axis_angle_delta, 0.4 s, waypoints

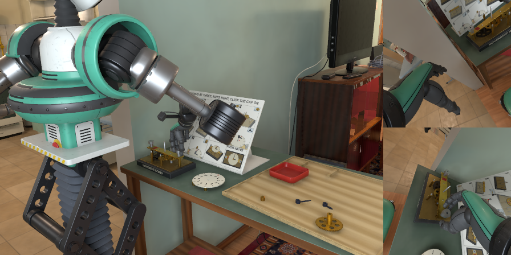R 402 23 916, -1 -1 -100, 39 92 -1, 35, tips 15 22 124, 24 72 126, 6 72 125, -10 40 66, -22 40 59. L 229 381 941, 0 1 -100, -100 0 0, 96, tips 15 12 123, 21 -106 124, 4 -106 125, -13 -107 122, -28 -104 102. Base. Camera -470 -890 1390, 69 66 -29, 68 -73 -5

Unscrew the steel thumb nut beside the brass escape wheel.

right position: 0.1 0.2 0.1; rotation: 0.01 -0.02 -1.00 50.1; gripper: 2.4; thumb: 0.0 0.5 0.0; index: 0.0 -0.8 0.0; middle: 0.0 -0.6 0.0; ring: 0.0 -0.1 0.0; little: 0.1 -0.1 0.1
left position: 0.0 0.0 0.0
